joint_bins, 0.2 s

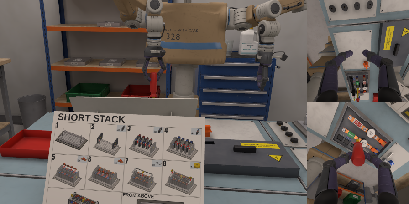R joints 124 11 -120 117 -55 20 -110, 325 -132 236, 0 0 -100, 55 -83 0, 23, tips 0 -19 145, 0 20 146. L joints 119 49 -119 117 -75 13 -25, 347 332 226, 0 0 -100, 100 0 0, 24, tips 0 20 146, 0 -20 146. Torso joints 628. Base. Camera 1551 25 537, -94 -12 -32, -13 99 1

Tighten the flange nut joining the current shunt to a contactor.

128 129 128 128 128 128 127 16 128 128 128 128 128 128 128 128 128 128 128 128 128 49 128 128 128 128 128 128 128 128 128 128
